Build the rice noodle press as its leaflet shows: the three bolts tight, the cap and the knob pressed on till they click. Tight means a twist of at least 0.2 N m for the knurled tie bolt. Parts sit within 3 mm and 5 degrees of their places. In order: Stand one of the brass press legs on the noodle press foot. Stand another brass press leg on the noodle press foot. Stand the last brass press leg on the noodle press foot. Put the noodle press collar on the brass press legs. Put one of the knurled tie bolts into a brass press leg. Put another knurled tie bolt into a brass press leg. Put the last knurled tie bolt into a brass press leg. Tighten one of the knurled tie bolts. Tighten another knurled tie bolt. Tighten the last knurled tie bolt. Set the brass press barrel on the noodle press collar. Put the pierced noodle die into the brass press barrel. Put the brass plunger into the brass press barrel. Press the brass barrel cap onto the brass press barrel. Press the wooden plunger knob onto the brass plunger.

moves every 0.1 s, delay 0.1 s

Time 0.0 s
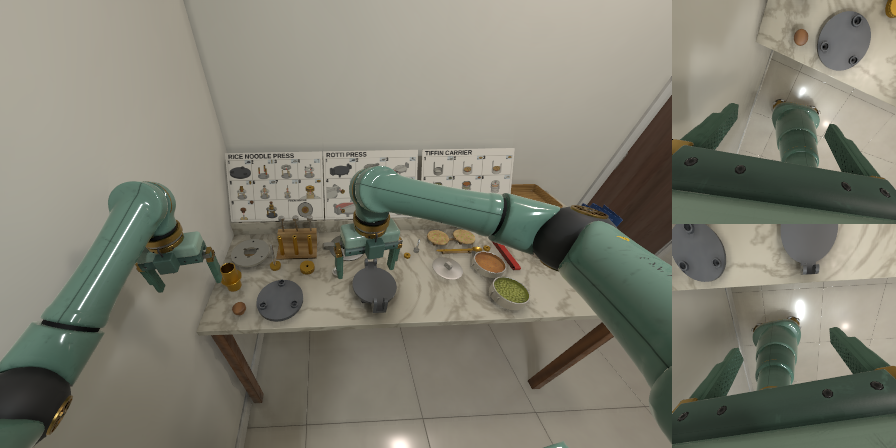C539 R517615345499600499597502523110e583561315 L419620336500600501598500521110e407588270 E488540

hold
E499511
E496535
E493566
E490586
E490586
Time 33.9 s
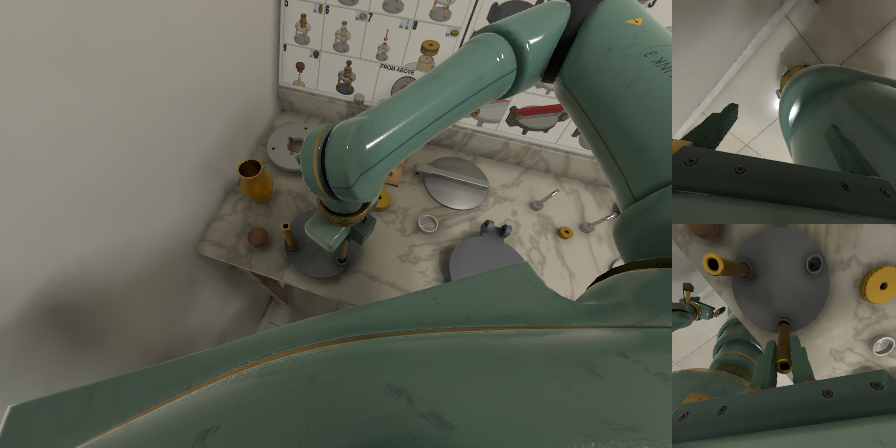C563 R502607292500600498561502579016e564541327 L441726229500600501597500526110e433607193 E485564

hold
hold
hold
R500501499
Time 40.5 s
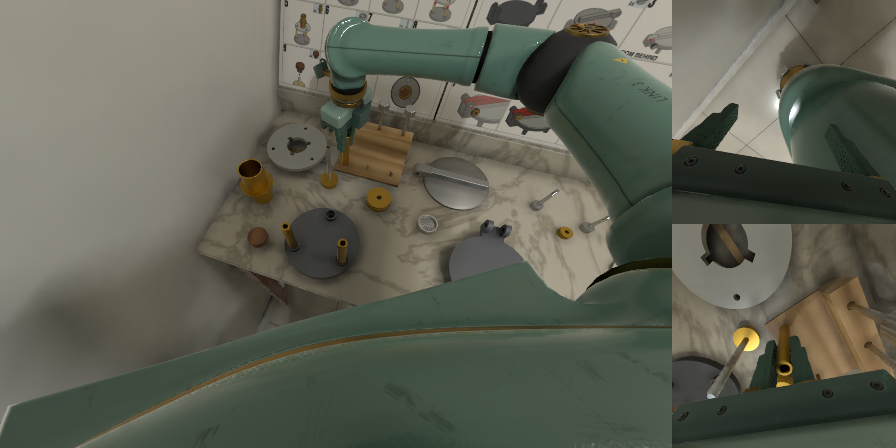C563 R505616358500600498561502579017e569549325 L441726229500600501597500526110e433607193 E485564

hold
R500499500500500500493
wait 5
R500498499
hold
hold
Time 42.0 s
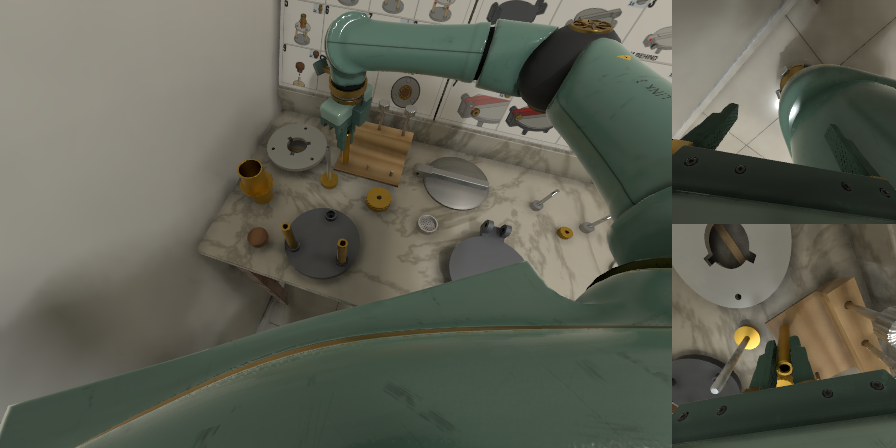C563 R505614358500600498561502579016e569548325 L441726229500600501597500526110e433607193 E485564

R501473496
R502473493
R504479484
R506489475
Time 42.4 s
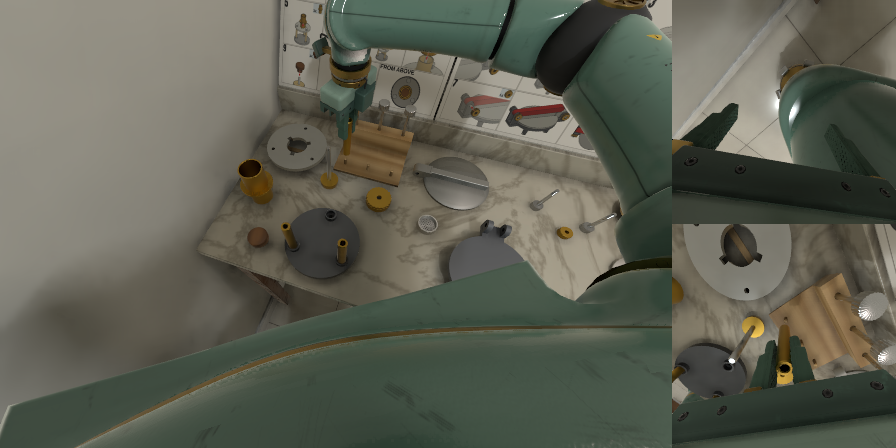C563 R505604356500600498561502579016e571542326 L441726229500600501597500526110e433607193 E485564

R506496469
R505499469
R501500469
R497500468
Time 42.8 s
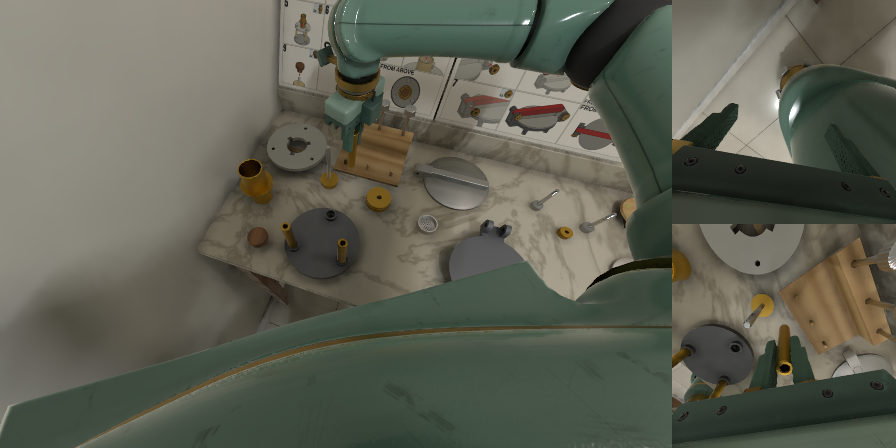C563 R508602344500600498561501579016e577540325 L441726229500600501597500526110e433607193 E485564

R492499469
R488499469
R486500470e488501503
R485500471e487503503
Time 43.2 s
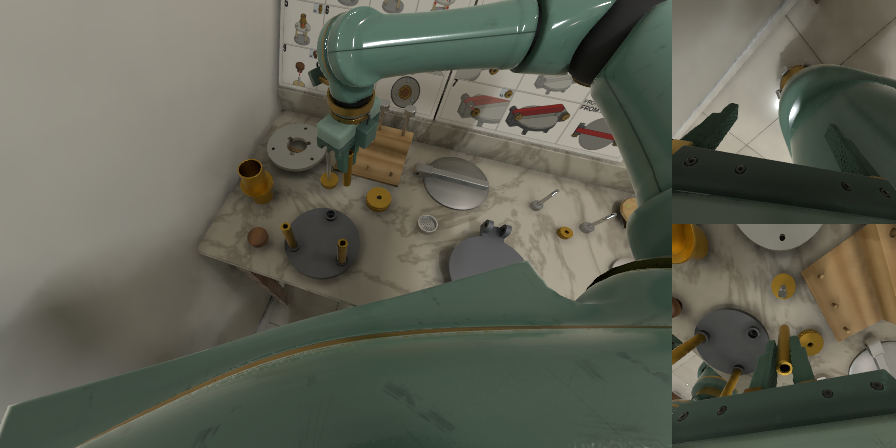C563 R504602331500600498561502579016e577539325 L441726229500600501597500526110e433607193 E485564

R484501472
R484503473
R488509480
R493514487
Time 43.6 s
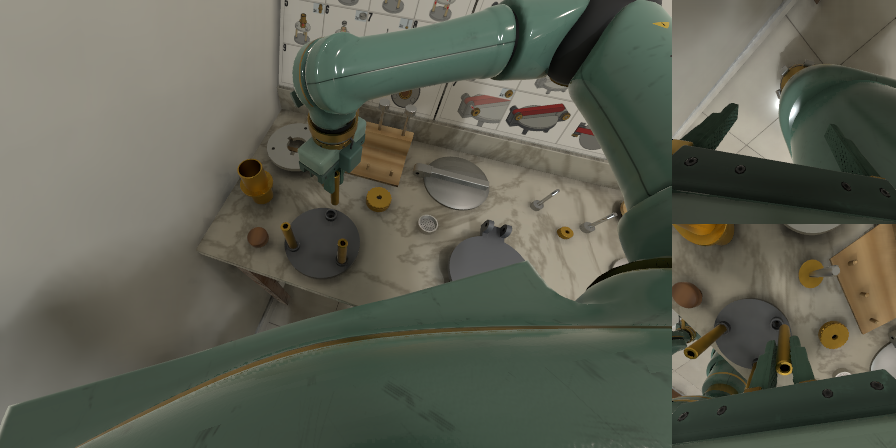C563 R498603320500600498561502579016e571540326 L441725229500600501597500526110e433607193 E485564

R498514494
R500510498
R500505500
hold
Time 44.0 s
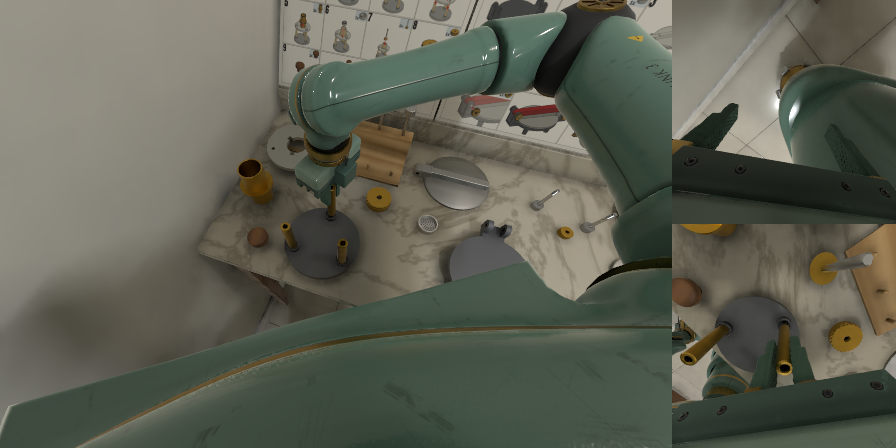C563 R497609317500600498561502579016e568543326 L441725229500600501597500526110e433607193 E485564

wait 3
R499500501
R498501501
R499502500
R500502500
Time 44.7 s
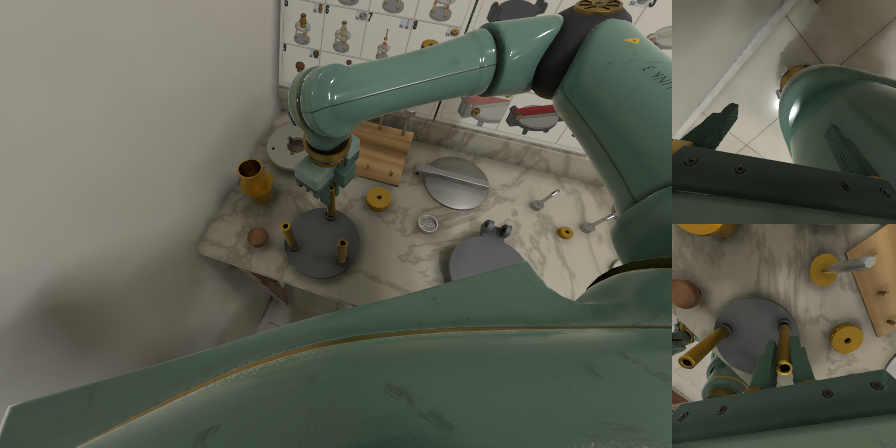C563 R496609318500600498561502579016e568544326 L441725229500600501597500526110e433607193 E485564

R500503500
R500503499
R500503499
R501503499
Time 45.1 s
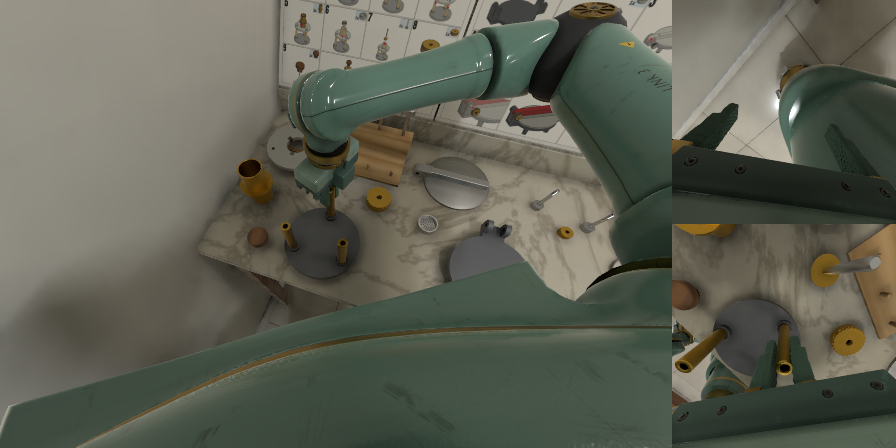C563 R496611318500600498561502579016e568545326 L441725229500600501597500526110e433607193 E485564

R501503499
R500503499
R500502499
R500502499
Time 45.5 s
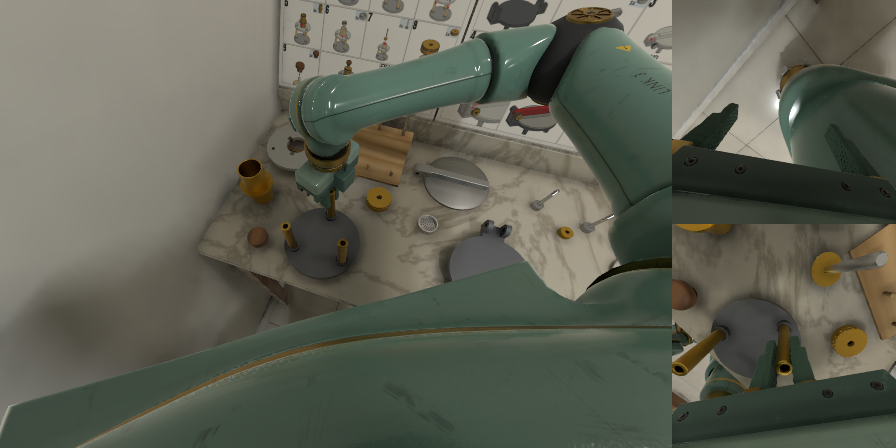C563 R496612318500600498561502579016e568546326 L441725229500600501597500526110e433607193 E485564

R500502500
R500502500
hold
hold
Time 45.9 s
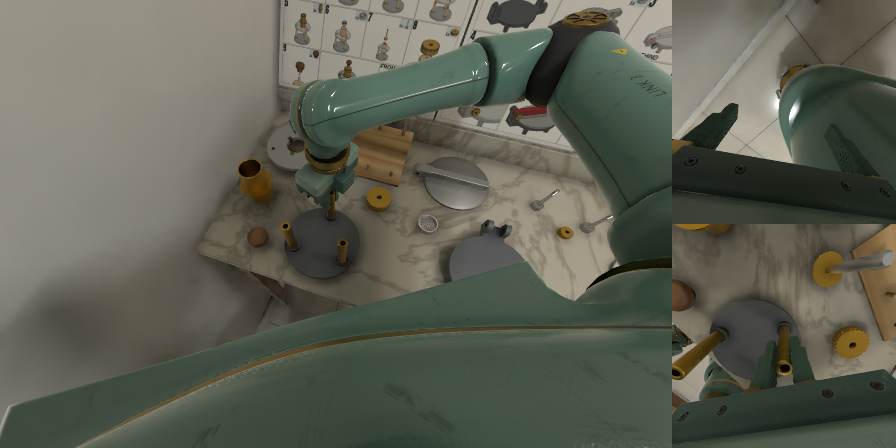C563 R496613318500600498561502579016e568547326 L441725229500600501597500526110e433607193 E485564

hold
R500499499500500500520
hold
hold
R500500500
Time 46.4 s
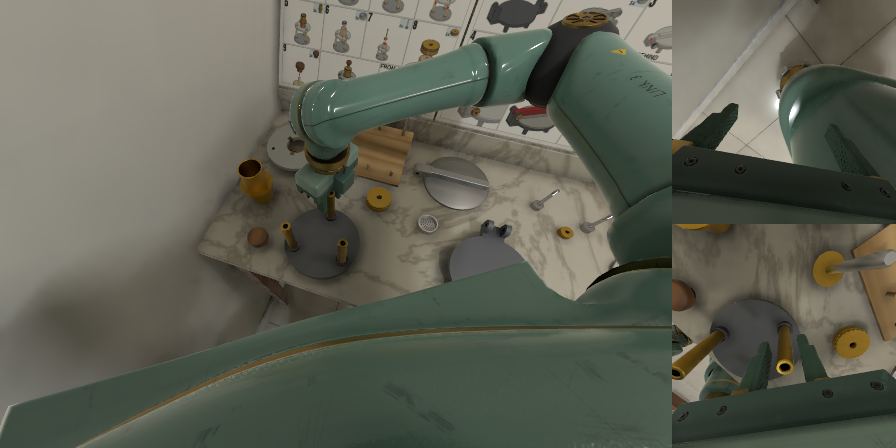C563 R496613318500600498561502579036e568547326 L441725229500600501597500526110e433607193 E485564

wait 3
R500497500
R500493500
R500489500
R500485500
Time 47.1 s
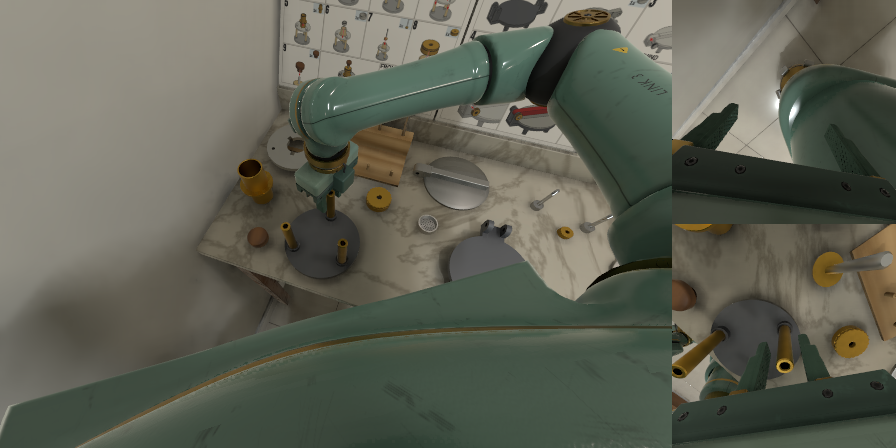C563 R496612318500600498561502579036e568546326 L441725229500600501597500526110e433607193 E485564

R501482499
R501479499
R500477499
R499476501500499500539
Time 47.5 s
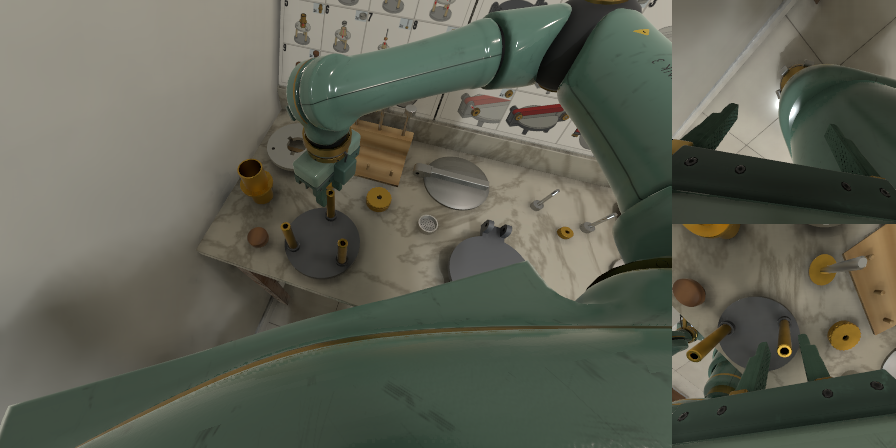C563 R496605317500600498561502579036e568541326 L441725229500600501597500526110e433607193 E485564

R498478505500493500500
R497482510500487500500
R495489517500483500500
R494495521500482500500
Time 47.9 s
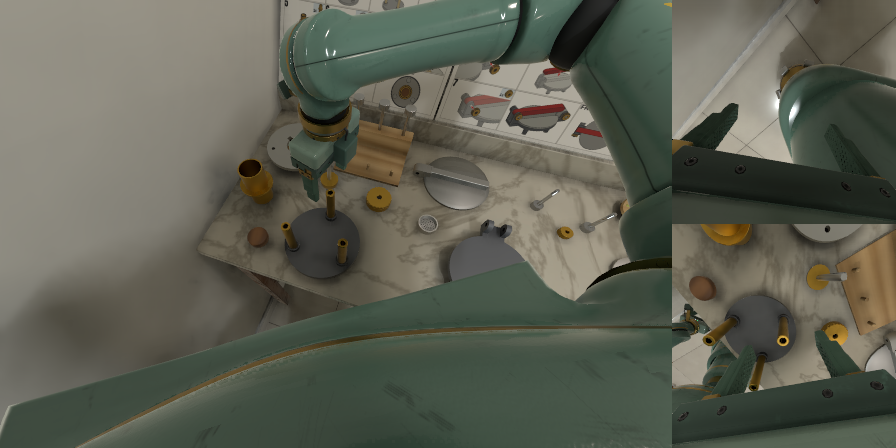C563 R496596320500600498554502584075e568535327 L441725229500600501597500526110e433607193 E485564

R494499521500482500500
R493499521500481500500e493511500
R493499522501481500500
R492500522501482500500
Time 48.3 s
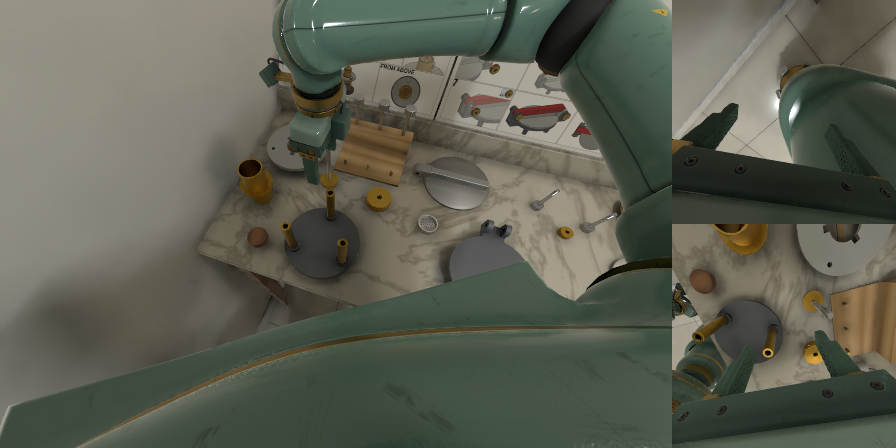C563 R493595328500600497529503596075e566538327 L441725229500600501597500526110e433607193 E485564

R492499522501482500500
R493499521500482500500
R493500521500482500500
R493501521501481500500
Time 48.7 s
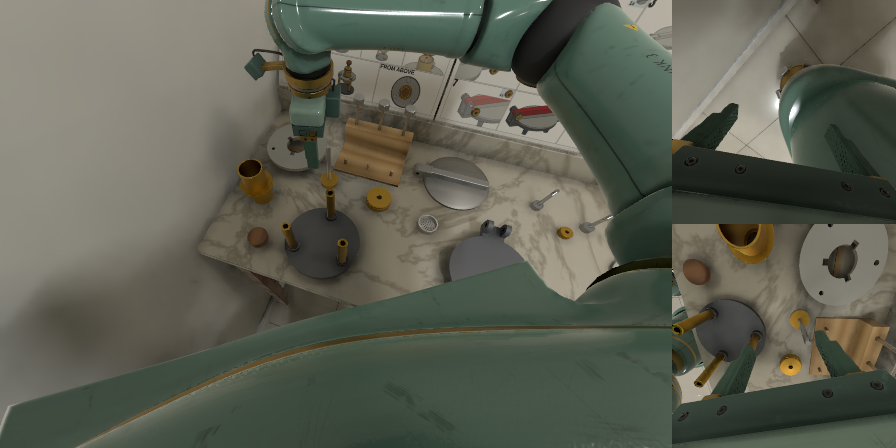C563 R489595337501600497503502600075e561541327 L441726229500600501597500526110e433607193 E485564

R493501521501481500500
R493500521501482501500
R493499521501482501500
R493500522501481500500
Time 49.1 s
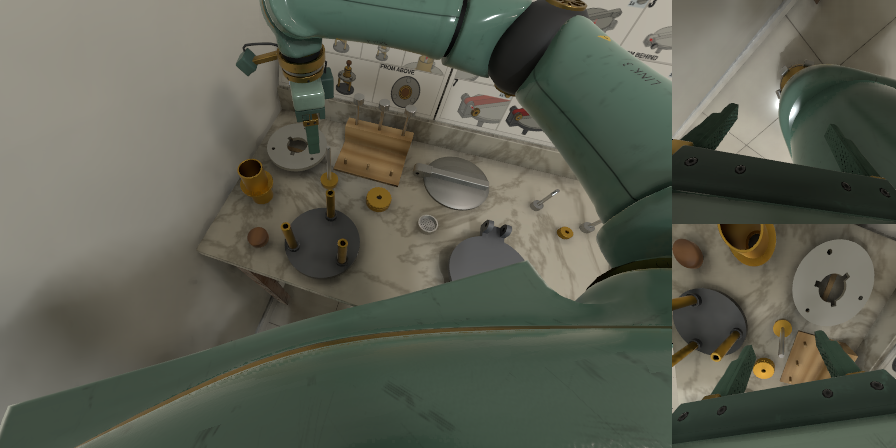C563 R486595346502600498476502597075e556544327 L441726229500600501597500526110e433607193 E485564

R492500522501481500500
R492501521500482500500
R494506517500482500500
R496513513501482500500
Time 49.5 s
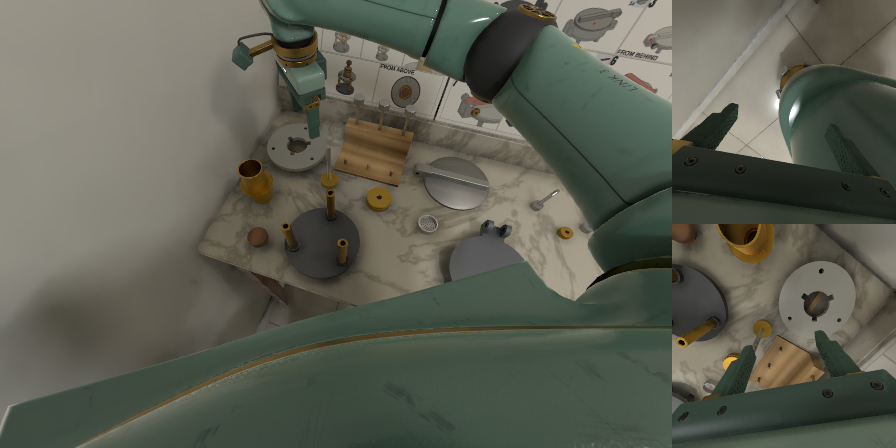C563 R483596356502600498448503585075e548546325 L441726229500600501597500526110e433607193 E485564

R498518508501485500500
R500521504501490501500
R500523501501495501500
R500523500
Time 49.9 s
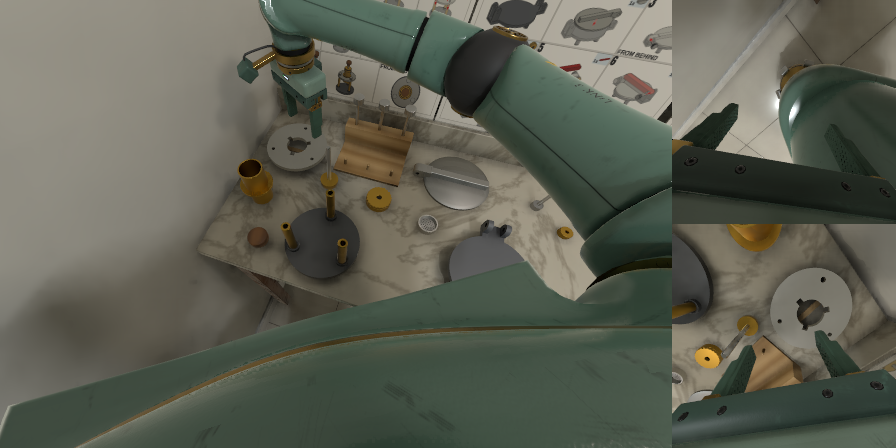C563 R482604359502600499433502574075e546552324 L441726229500600501597500526110e433607193 E485564

R499523499
R499523499
R500523500
R500522500
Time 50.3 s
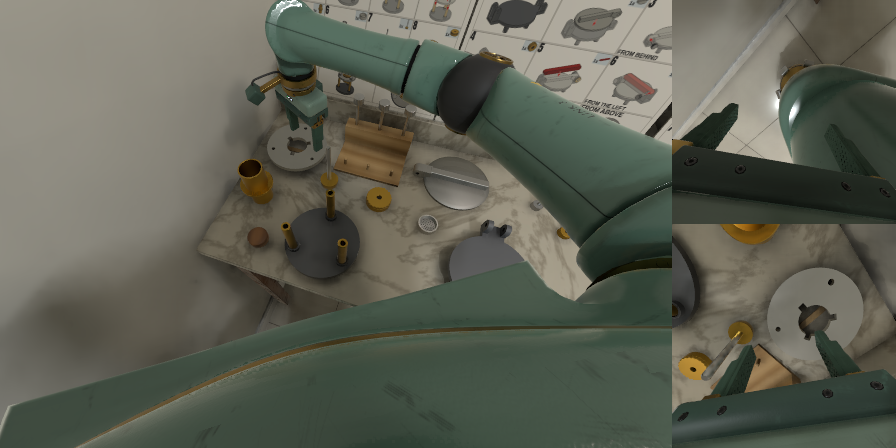C563 R482614359502600499432502574075e545557322 L441726229500600501597500526110e433607193 E485564

R500520499
R500516499
R500511500
R500507501
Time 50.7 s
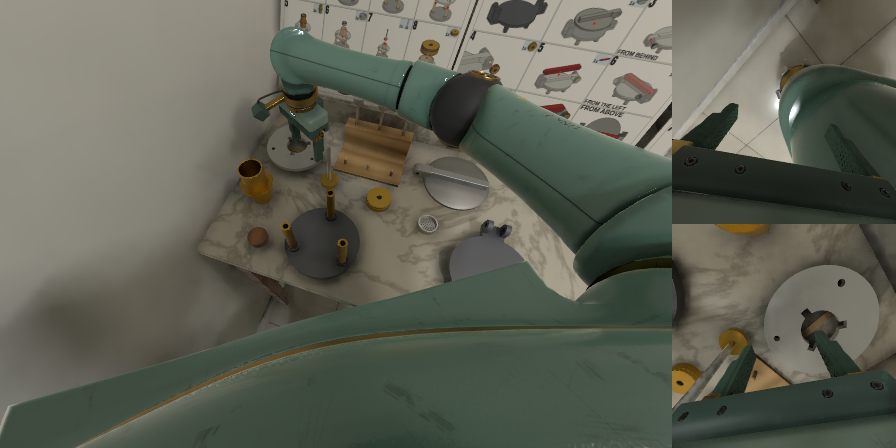C563 R482622359502600499432502574075e544561321 L441726229500600501597500526110e433607193 E485564

R500503501
hold
hold
R501500499
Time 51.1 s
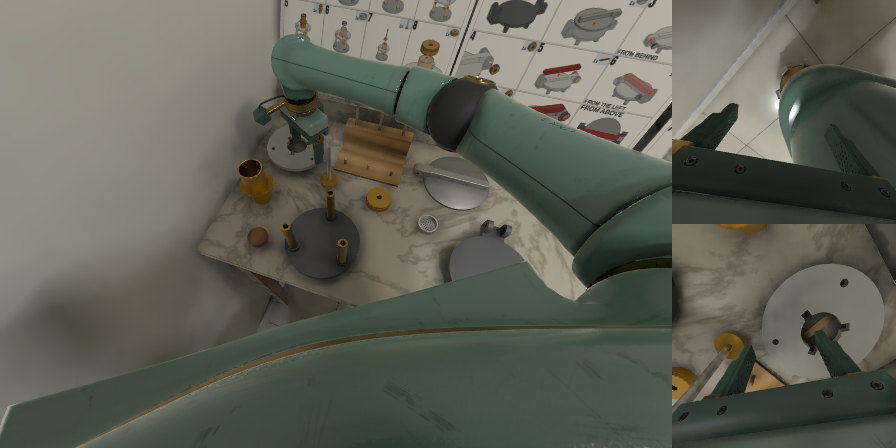C563 R482623359502600499432502574075e543561320 L441726229500600501597500526110e433607193 E485564

R501502499
R500504499
R499505499
R499505499
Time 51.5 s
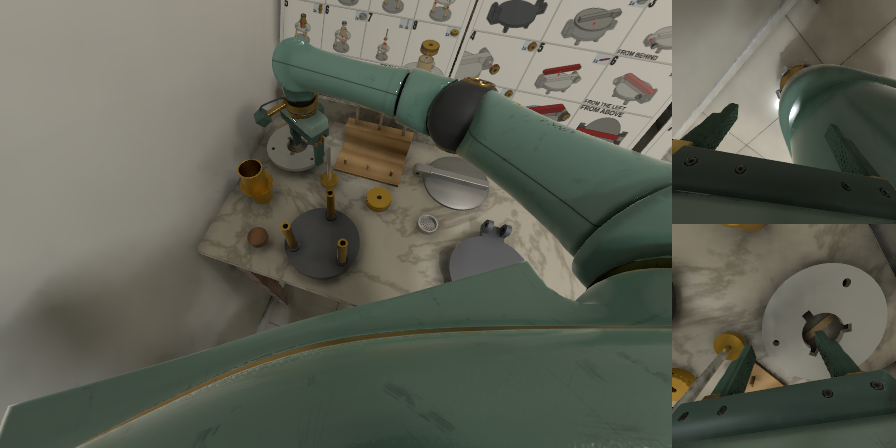C563 R482624359502600499432502574075e543562320 L441726229500600501597500526110e433607193 E485564

R500506499
R500506499
R500505499
R500503499
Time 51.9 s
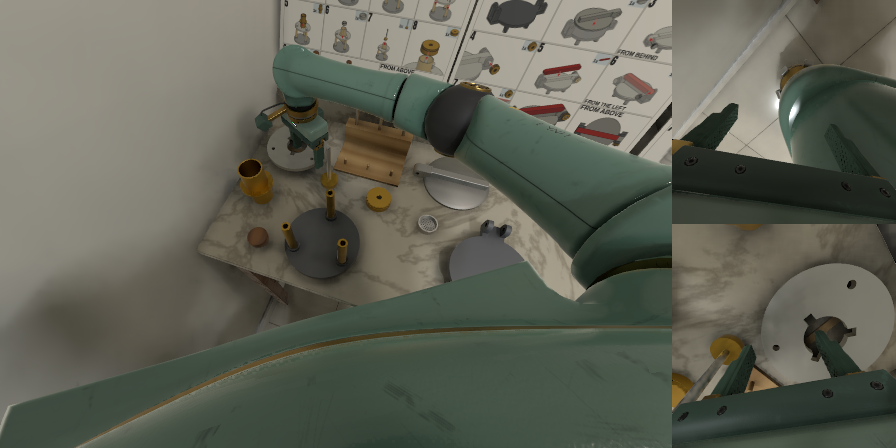C563 R482627359502600499433502574075e543563320 L441726229500600501597500526110e433607193 E485564

R500503499
R500503499
R500503500
R500502500
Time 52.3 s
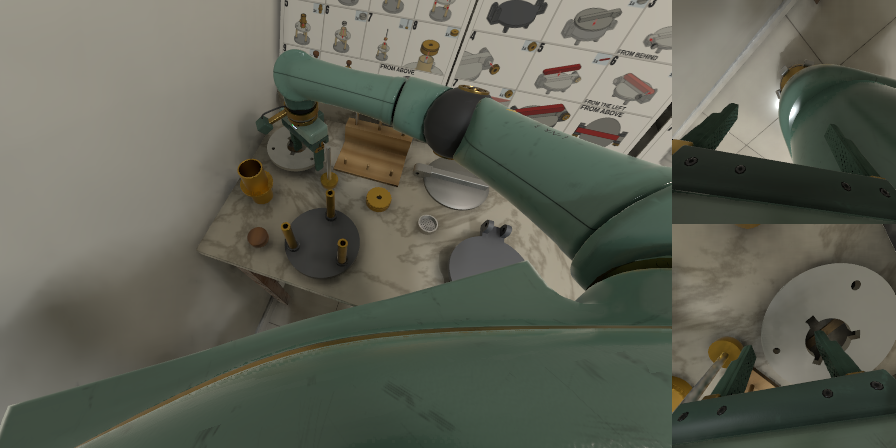C563 R482628358502600499433502574075e542563319 L441726229500600501597500526110e433607193 E485564

R500501500
hold
hold
R500501500500500500484
R500501500500500500460
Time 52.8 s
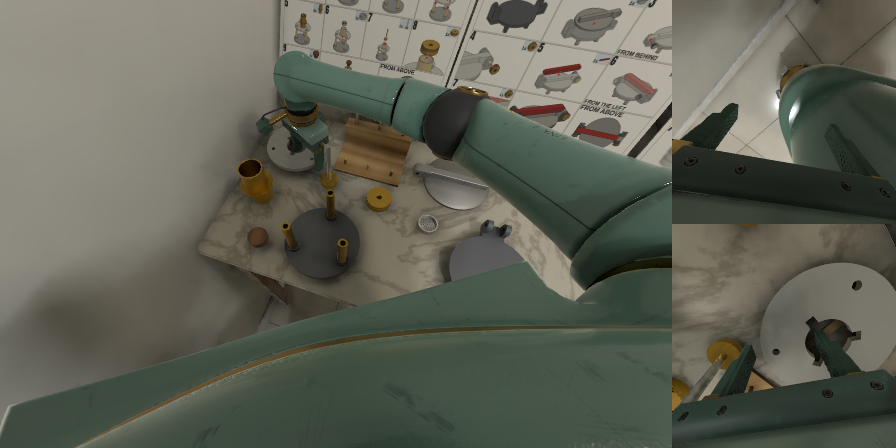C563 R482629359502600499432502574075e542564319 L441726229500600501597500526110e433607193 E485564

R500500500500500500460
R501500500500500500490
R500500500500500500490
R500500500500499500490
hold
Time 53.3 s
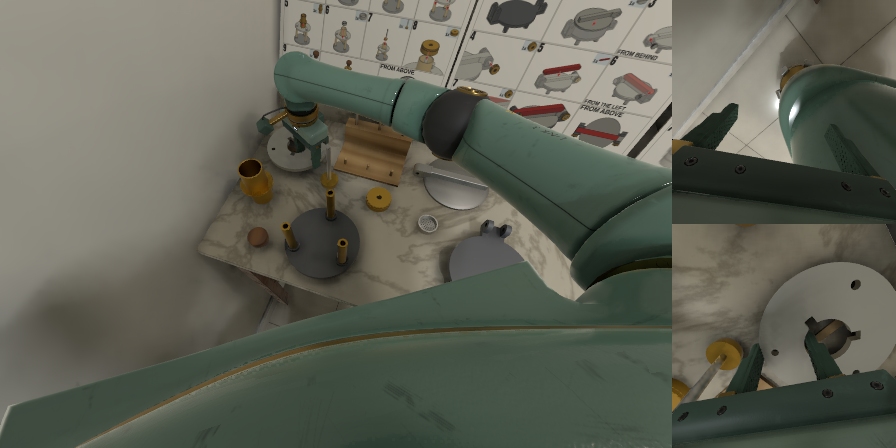C563 R482629359502600499432502574052e542564319 L441726229500600501597500526110e433607193 E485564

hold
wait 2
R500497499
R500494499
R500488500
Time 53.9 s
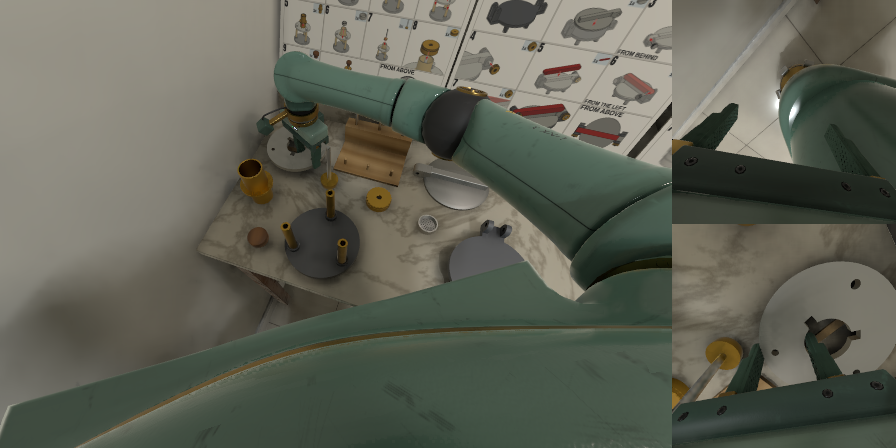C563 R482629358502600499432502573052e542564319 L441726229500600501597500526110e433607193 E485564

R500483500
R500481500
R500481500
R499484500
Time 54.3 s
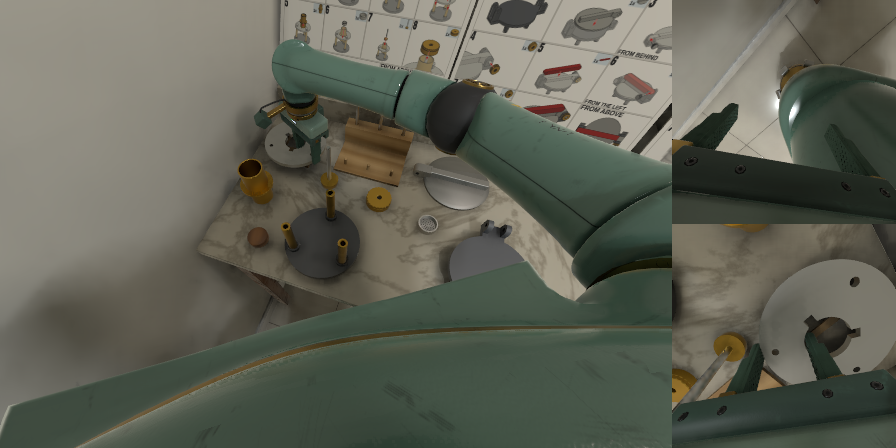C563 R482624358502600499432502573052e543562320 L441726229500600501597500526110e433607193 E485564

R499488501
hold
hold
hold
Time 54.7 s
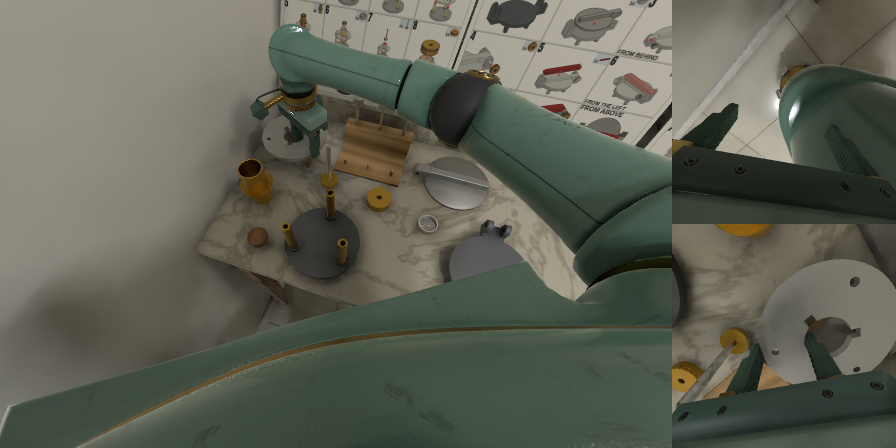C563 R482619359502600499432502573052e543560321 L441726229500600501597500526110e433607193 E485564

hold
R500494500
R500489500
R500482500
R499476500501501500500
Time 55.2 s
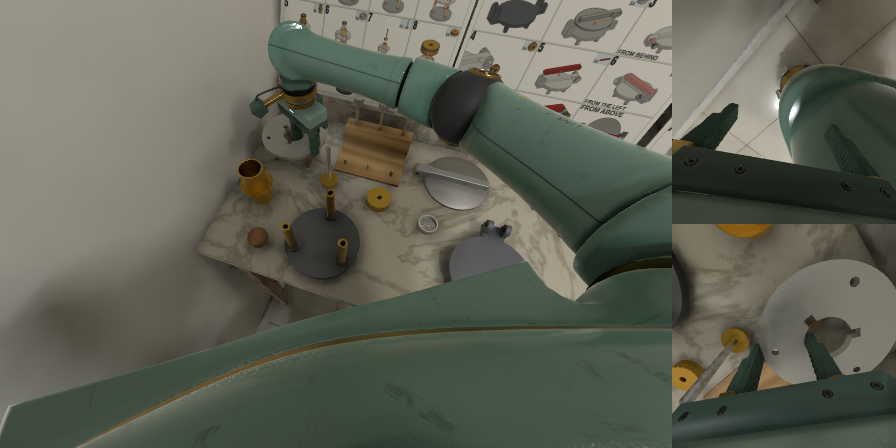C563 R482618359502600499432502573052e544559321 L441726229500600501597500526110e433607193 E485564

R499470501
R499467500501500501500
R500465500501500501500
R501465498
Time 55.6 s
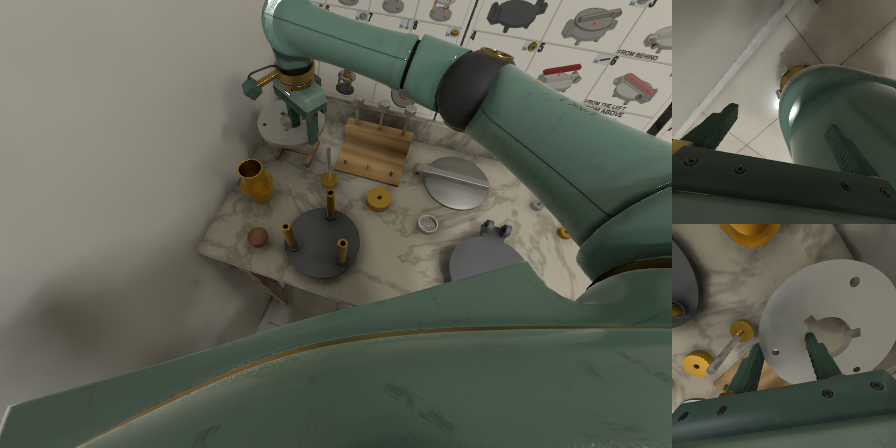C563 R481607359502600499432502574052e545553323 L441726229500600501597500526110e433607193 E485564

R504473489
R507482478
R509490471
R510495468500500500500
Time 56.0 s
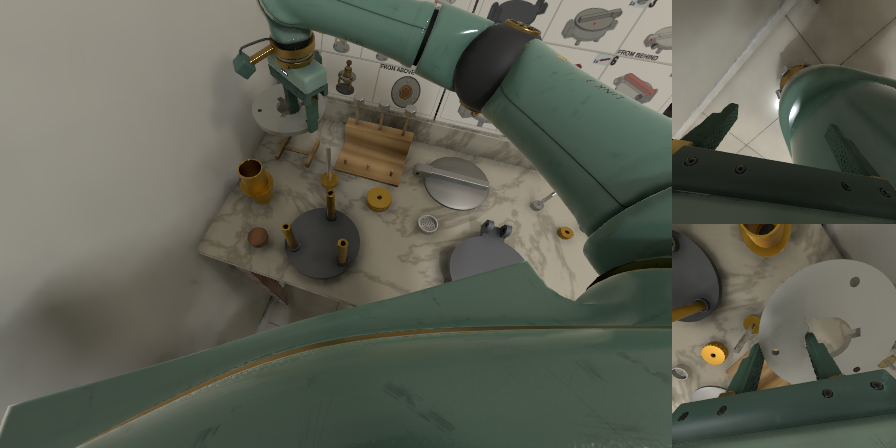C563 R483596355502600500433501574052e550548325 L441726229500600501597500526110e433607193 E485564

R510498467500501500500
R510498466
R509498464
R509498464
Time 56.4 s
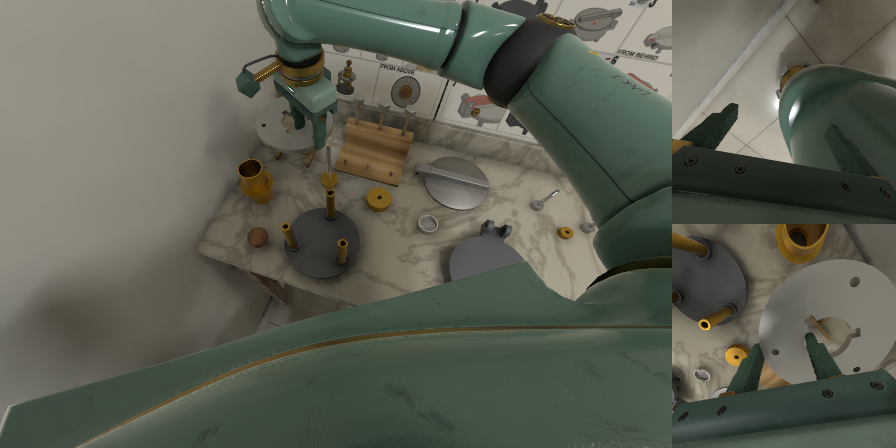C563 R487595341502600501433501575052e558547326 L441726229500600501597500526110e433607193 E485564

R509499465501500500500
R510498466
R510499466
R510499465
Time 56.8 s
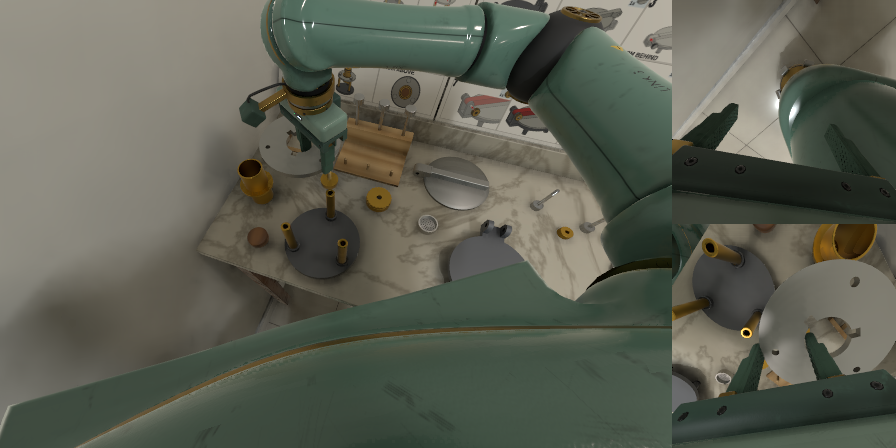C563 R491595327502600502434500575052e563545326 L441726229500600501597500526110e433607193 E485564

R510500464e506501499
R510499464e505498500
R509499465e501497500
R508499466501501500500
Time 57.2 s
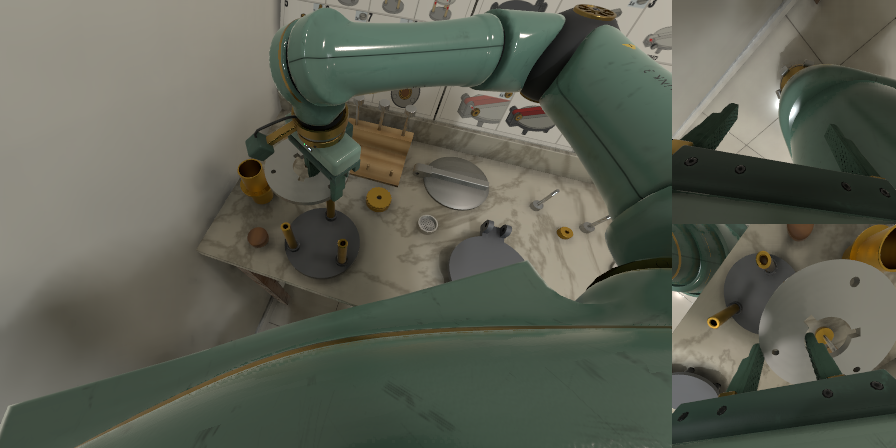C563 R495595313502600502434500575052e566545326 L441726229500600501597500526110e433607193 E485564

R508500465
R509501466
R508504472
R506508480
